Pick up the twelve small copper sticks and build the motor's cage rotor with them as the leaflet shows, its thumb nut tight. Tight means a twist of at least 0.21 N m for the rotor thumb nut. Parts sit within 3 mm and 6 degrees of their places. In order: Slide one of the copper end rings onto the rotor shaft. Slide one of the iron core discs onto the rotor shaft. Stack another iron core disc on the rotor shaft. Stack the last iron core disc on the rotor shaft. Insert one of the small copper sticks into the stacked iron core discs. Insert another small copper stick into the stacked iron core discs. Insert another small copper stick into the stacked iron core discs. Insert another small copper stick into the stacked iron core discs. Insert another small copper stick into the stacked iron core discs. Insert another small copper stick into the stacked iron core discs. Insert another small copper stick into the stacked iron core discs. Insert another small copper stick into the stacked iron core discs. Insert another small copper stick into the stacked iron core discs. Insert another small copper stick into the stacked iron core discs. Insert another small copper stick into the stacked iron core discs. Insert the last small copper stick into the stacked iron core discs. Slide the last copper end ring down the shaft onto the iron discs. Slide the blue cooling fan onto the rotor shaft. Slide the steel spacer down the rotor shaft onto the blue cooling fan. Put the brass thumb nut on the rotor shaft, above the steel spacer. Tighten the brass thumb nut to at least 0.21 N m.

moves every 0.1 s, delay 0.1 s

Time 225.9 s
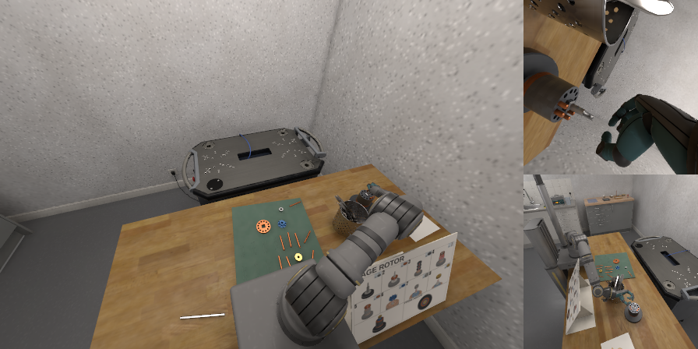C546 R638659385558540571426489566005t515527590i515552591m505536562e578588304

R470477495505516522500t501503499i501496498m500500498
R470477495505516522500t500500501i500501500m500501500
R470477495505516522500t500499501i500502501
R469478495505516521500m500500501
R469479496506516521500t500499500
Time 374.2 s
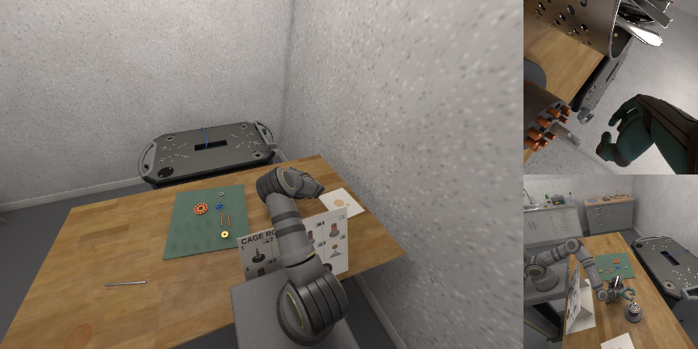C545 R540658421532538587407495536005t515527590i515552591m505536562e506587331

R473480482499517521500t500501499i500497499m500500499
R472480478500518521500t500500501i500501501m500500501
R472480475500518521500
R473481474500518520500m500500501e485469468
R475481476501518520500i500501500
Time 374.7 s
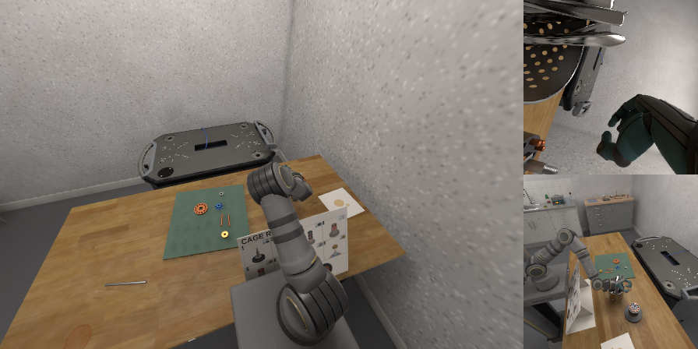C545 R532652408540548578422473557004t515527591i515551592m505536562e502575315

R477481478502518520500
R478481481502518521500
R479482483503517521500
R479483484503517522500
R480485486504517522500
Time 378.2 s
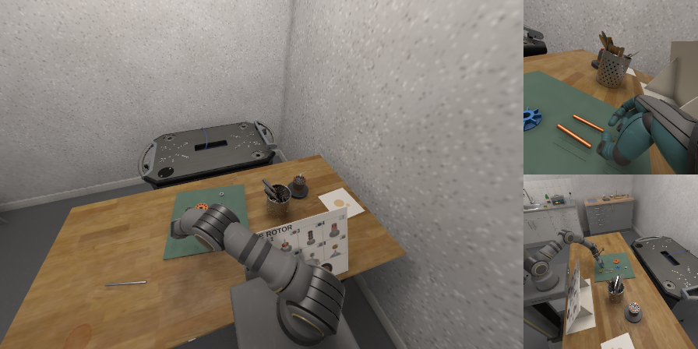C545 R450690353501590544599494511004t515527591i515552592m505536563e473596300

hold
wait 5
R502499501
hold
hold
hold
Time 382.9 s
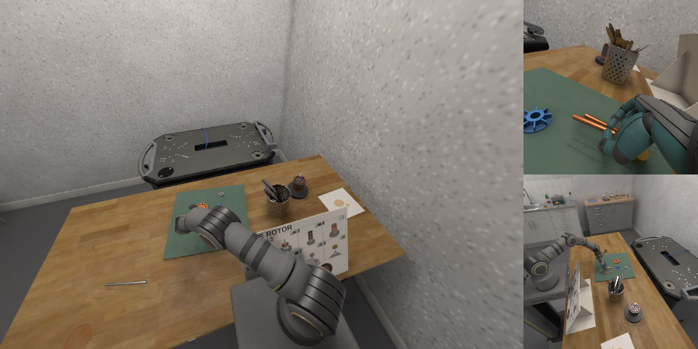C545 R450693360499590544599496511000t515531590i516547592m505537553e473601303

hold
hold
R503488503500499499500
R508478506501497498500
R518470515502492494500
R529468523503487490500
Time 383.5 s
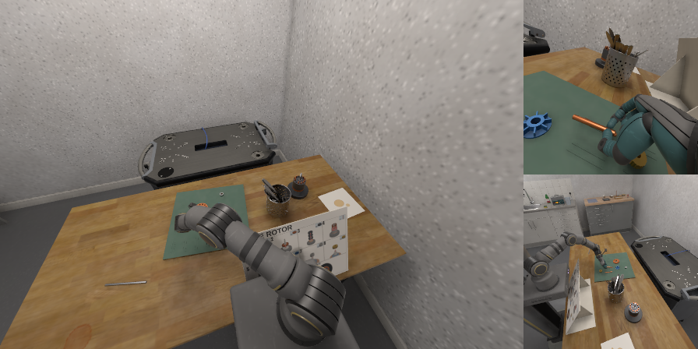C545 R452689361500590544599494513000t515531590i516547592m505537553e474597302

R537469530503483487500
R541469534503480486500
R541468535504478486500
R540466535504477486500e512470493
R537464535505477487500
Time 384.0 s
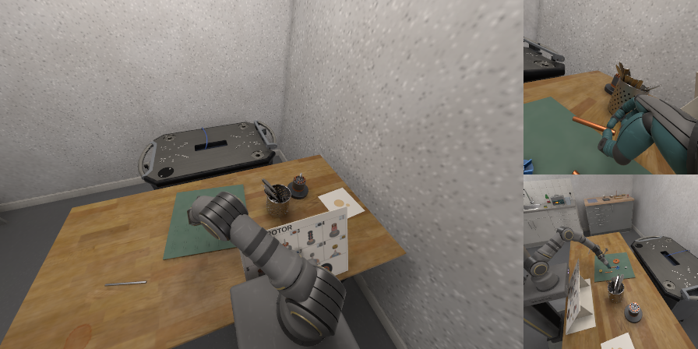C545 R466677374503587549590476537000t515531590i516547592m505537553e479585302

R535462534505476488500
R534462532505476489500
R533462530504476489500
R533463527503476488500
R533464525503477488500
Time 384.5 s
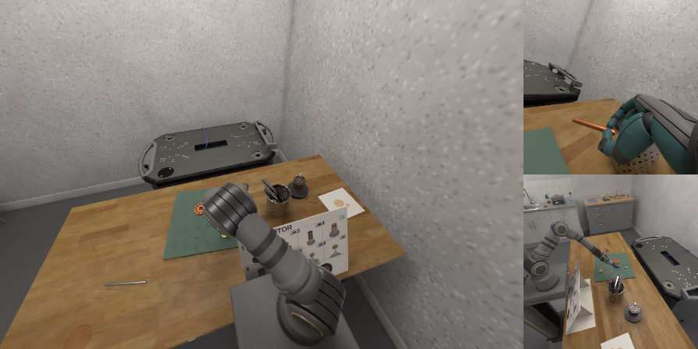C545 R478662386500584554569461560000t515531590i516547592m505537553e485574299

R533465523502477487500
R533466523502477486500
R533469524502478485500
R533473525501478484500
R533477527501480483500
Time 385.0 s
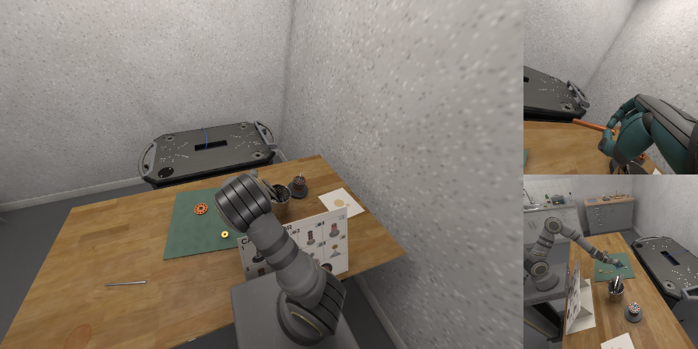C545 R490650395499583556540449576000t515531590i516547592m505537553e492567298

R532481529501480482500
R532486530500481480500
R531490530500482480500
R530493528500483479500
R530494525501483479500
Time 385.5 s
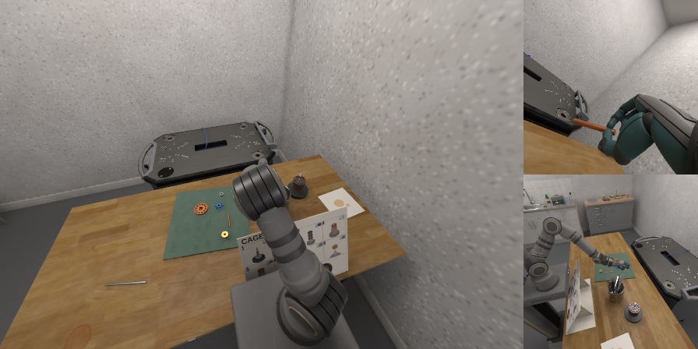C545 R502645406506582557507443582000t515531590i516546592m505537553e499566303

R530496520501482479500
R530497516501482480500
R529499511501482480500
R529499508502482480500t500505498i501494496
R528501506502481481500
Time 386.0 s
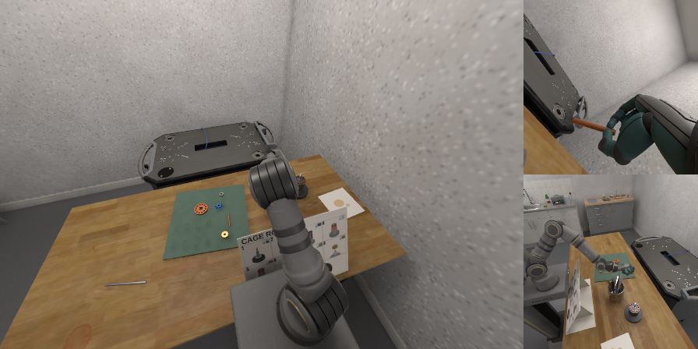C545 R513643412514578561473444578000t515531590i516546592m505537553e506566309

R529501505502481481500
R528503505502481481500
R528503505503481481500
R528504505504481481500
R528506506504480482500
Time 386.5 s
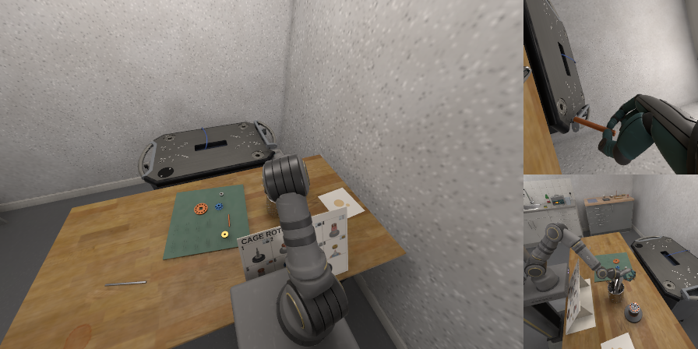C545 R524644415518572567442452566000t515531591i516546591m505537553e513568314

R527506507505480482500e512517518
R527508507505480483500e511520520
R526509507505480483500
R525510508505480483500
R524512509505479483500
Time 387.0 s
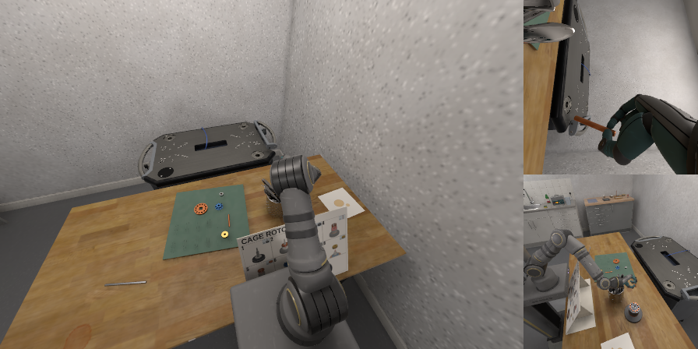C545 R534647418514563576418465545000t515531591i516546591m505537553e517575321

R523513510505479484500
R523514510504479484500
R523513510504479484500
R524510510504479484500
R525508509504479484500
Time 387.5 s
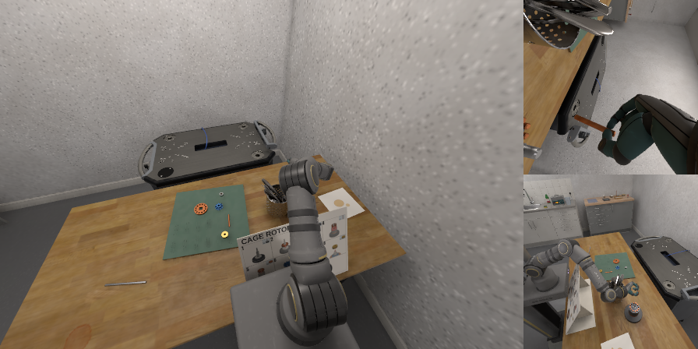C545 R540650428504556583403483517000t515530591i516546591m505537553e524584333

R527510507504481486500
R526513504503483488500
R519520501
R511524500
R504521499500498498500
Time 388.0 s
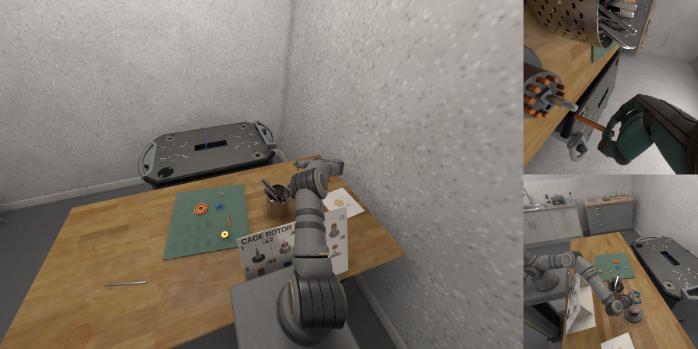C545 R548655430495553585400497496000t515530591i516546591m505537553e533595337

hold
R500505500
Ri501495497
hold
hold
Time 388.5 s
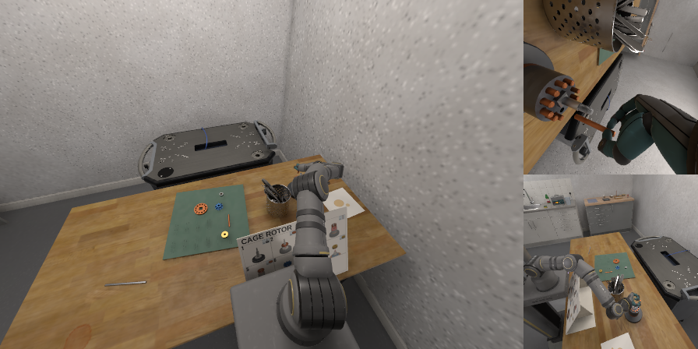C545 R548658430495553584400498496000t515530591i516546591m505537553e533597338

hold
hold
R499500500
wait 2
R500500500498500498500
R500500500496500497500
R500500500494500495500
R500500500494500495500
R500500500493500495500
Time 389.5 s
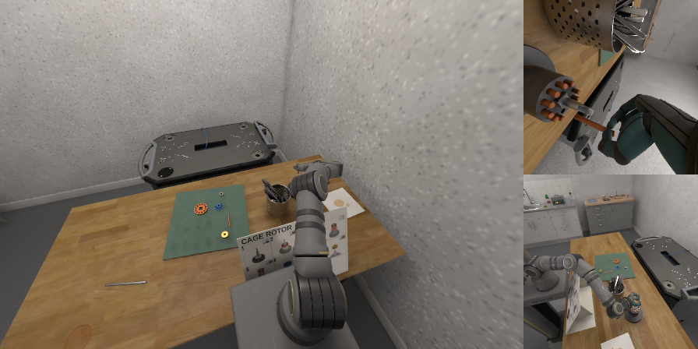C545 R548659429497557582400501496000t515530591i516546591m505537553e532597338

R500500500494500495500
hold
hold
R500500500499500499500
Rt501507497i501495498
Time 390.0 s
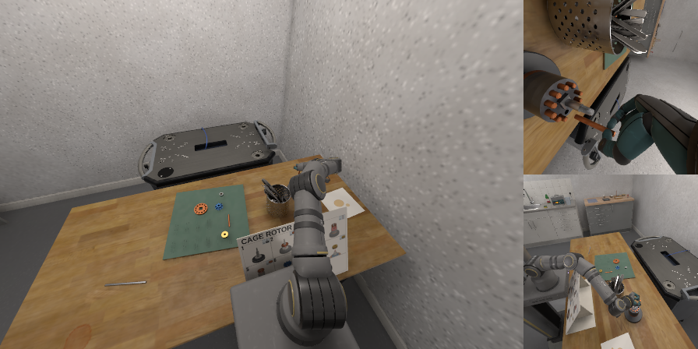C545 R548659429500562579400506496000t515530591i516546591m505537553e531596338

hold
hold
R500502500
R500504499
R500508499
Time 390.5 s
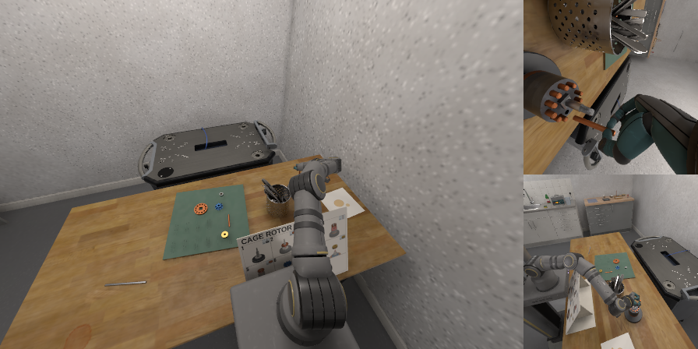C545 R548659429500562579400506496000t515531591i516547592m505537553e531597338

R500511499
R500511500
R500509500
hold
hold
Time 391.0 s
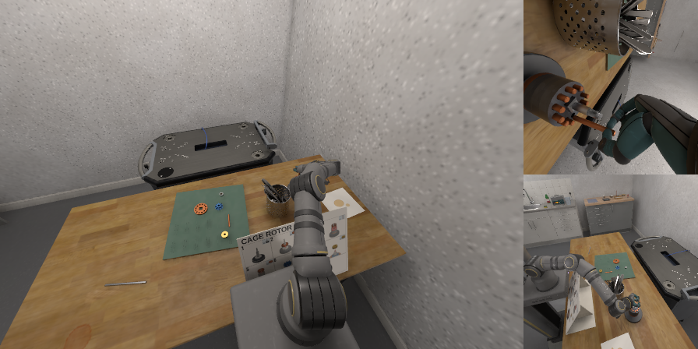C545 R548663429500562579400506496000t515531591i516547592m505537553e532599338

hold
hold
R500492500
R500485500499500501500
R500484501498499502500
R500487501497499504500
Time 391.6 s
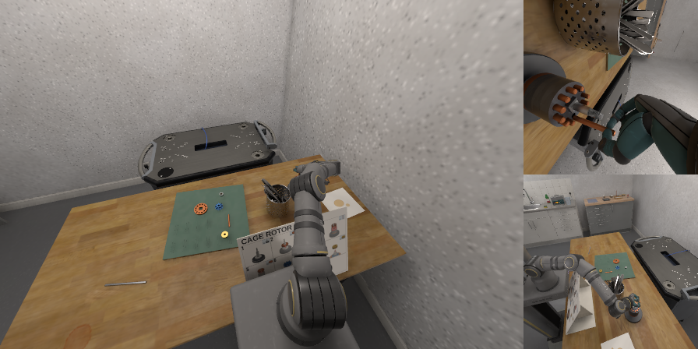C545 R548661429500562578400505496000t515531591i516547592m505537553e531597338

R501493501497499504500
hold
hold
hold
hold
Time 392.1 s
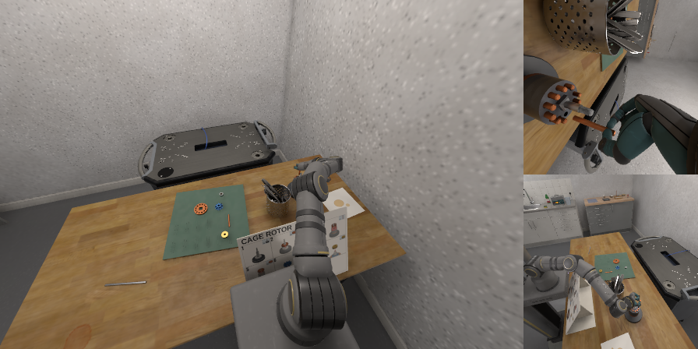C545 R548659429497564576400502495000t515531591i516547592m505537553e533598338

R499502501
R498504502
R498508502
R499510501
R499511500
R500508500
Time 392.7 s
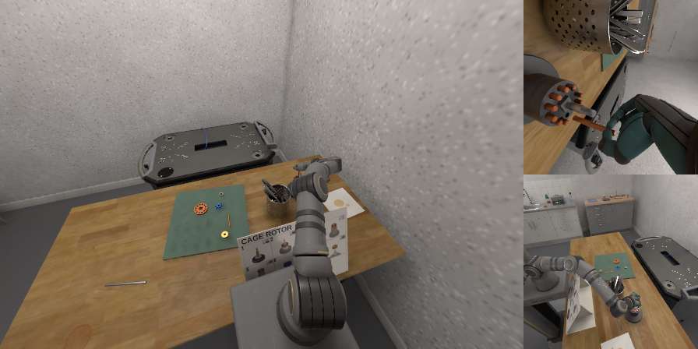C545 R548662430497564576400501495000t515531591i516547592m505537553e534600338

R500505500
hold
hold
hold
hold
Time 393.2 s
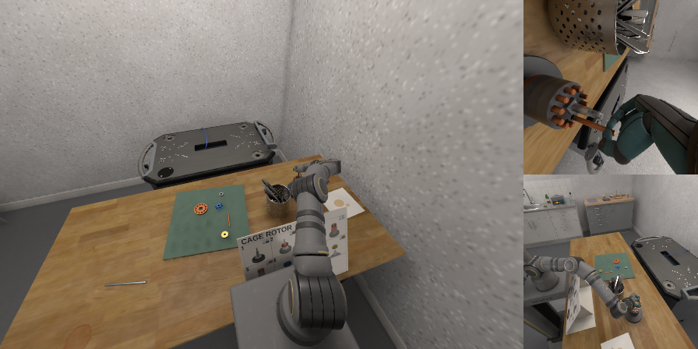C545 R548663430497564576400501495000t515531591i516547592m505537553e534601338

R500501500
R500502499
hold
R500502499
R500503500
R500503500
hold
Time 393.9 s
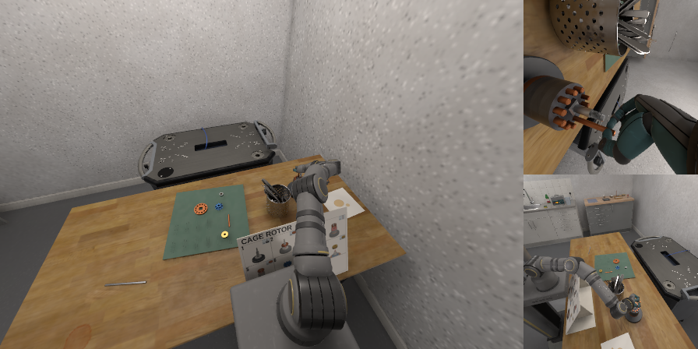C545 R548664430497564576400502495000t515531591i516547592m505537553e534601338

R500501500
hold
hold
R501501500501501501500
R501502499
R501505499502501502500
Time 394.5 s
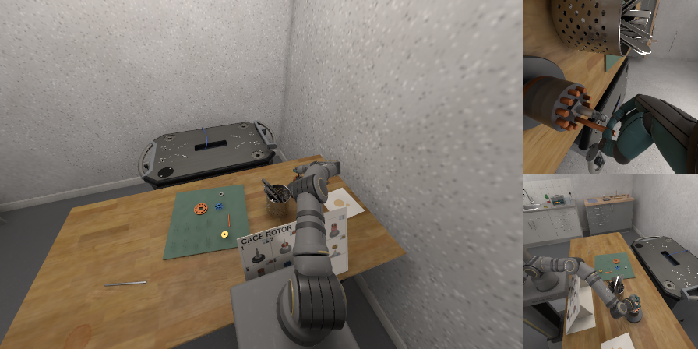C545 R548665430497564577400501495000t515531591i516547592m505537553e534602338

R501507498
R501511499
R501513499501500501500
R500511500
R500507500
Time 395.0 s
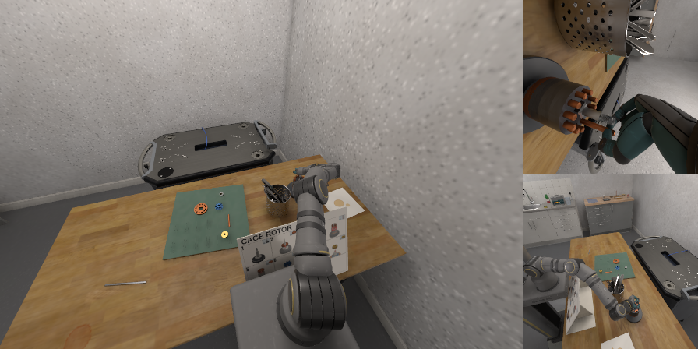C545 R548669429496563578400500496000t515531591i516547592m505537553e535604339

R500503500
hold
hold
hold
Rt501504498i501495497
Rt500501499i500498499
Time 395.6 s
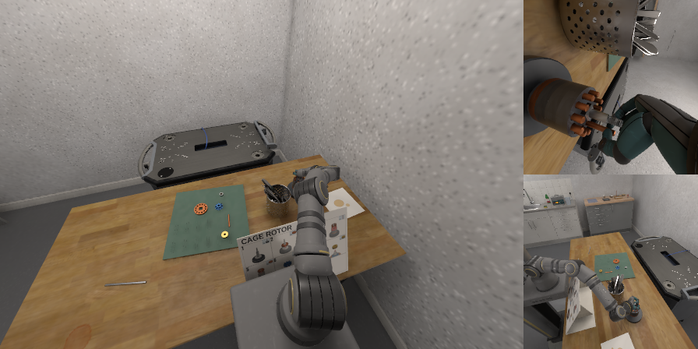C545 R548670429496562578400499496000t515531591i516547592m505537553e535605339

Rt500499500i500501500
Ri500502500
Rt500498500i500503500
Rt500495500i499506500m500499502
Rt500495500i499506500m500500505
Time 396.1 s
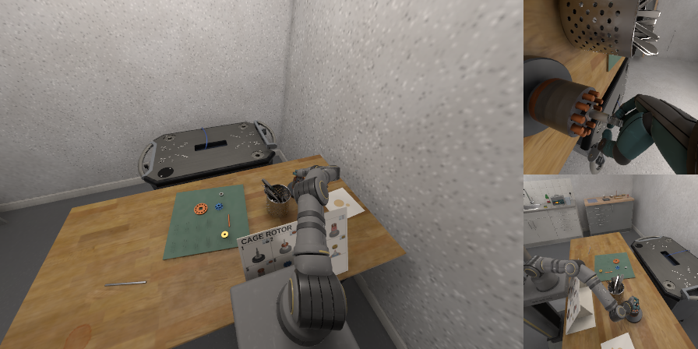C545 R548670429496562578400499496001t515530591i516549592m505537553e535605339

Rm500499506
Rm500499506
Ri500500499m500500505
R500498500
R500490500
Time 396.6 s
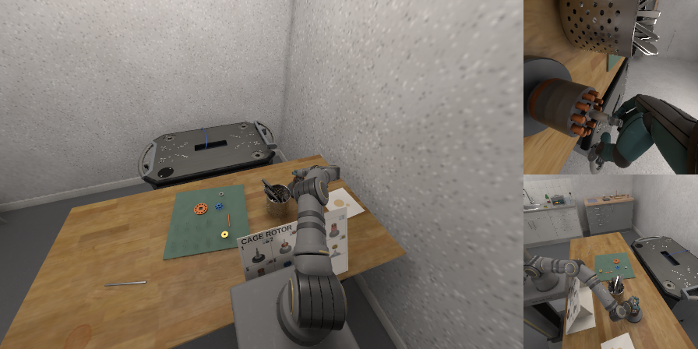C545 R548670429496562578400499496007t515525591i515554592m505536561e535604339

R500481500
R499472500
R499469500
R500476500
hold
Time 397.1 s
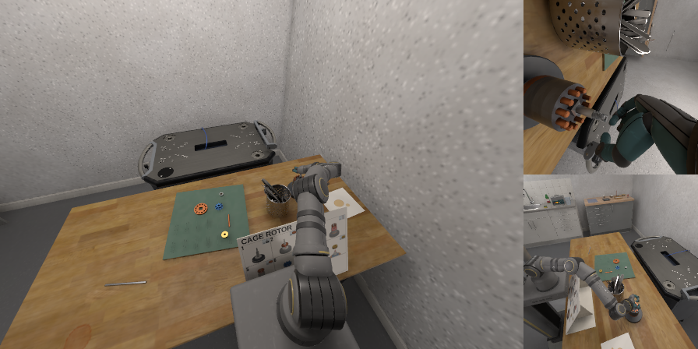C545 R548662429496562578400499496008t515525591i515554591m505537562e534599338

hold
R500498500
hold
hold
R496498497500503503500t500502499i500498500
R491496495499507507500
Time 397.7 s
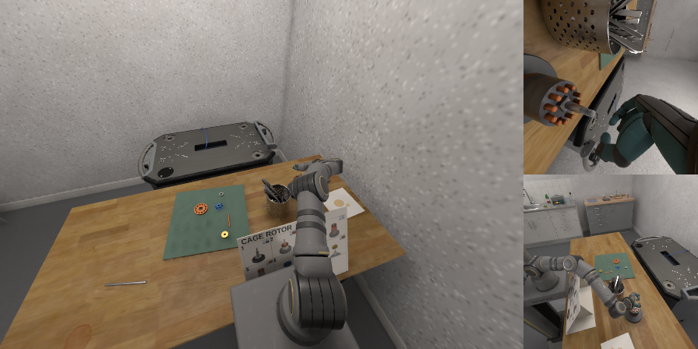C545 R548660429496563578400499496008t515525591i515554591m505537562e534598338

R485493492499511512500
R480492489498514515500
R477491486498516517500
R475490485498518519500i500498500e477471490
R474489484498519519500t500503499i501496499m500500498
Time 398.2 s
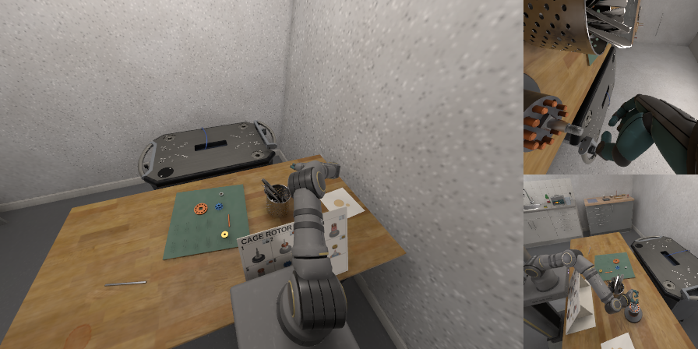C545 R542657426498563577402483511005t515527590i515552591m505537562e527589335

R474487483498520519500t500504498i501495498m500500497
R473485483498521517500t500500501i500502500m500500501
R472482482498522515500
R471481481498523514500m500500502
R470481480497523514500m500500501
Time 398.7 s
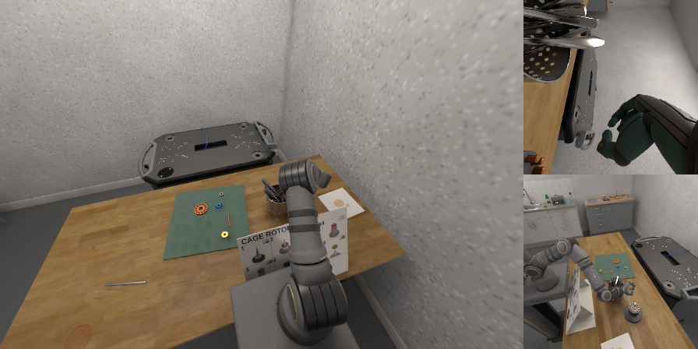C545 R532652419504565576415462537003t515528590i515551591m505537562e519576328

R470483479496523515500
R470486479495522517500t500499500
R470488480495520518500
R471490481496519519500
R471492482497519520500
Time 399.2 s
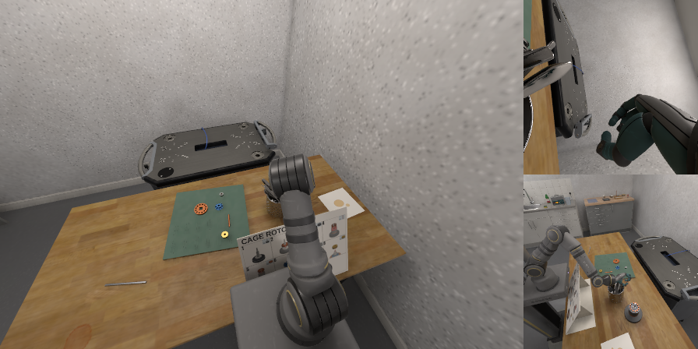C545 R523648406512571570440449562005t515527591i515552591m505536562e514566312

R471493483497519520500
R471494483498519520500
R472495484498519520500
R472496484499519520500
R473498484499520519500
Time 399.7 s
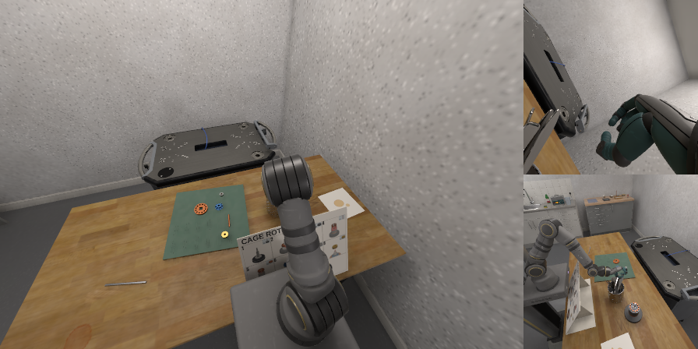C545 R512646399509576565471440575005t515527591i515552591m505536562e510562304

R473499483499520518500
R473500482499521517500
R473503482499522517500
R473505481499523516500
R473507481499524516500
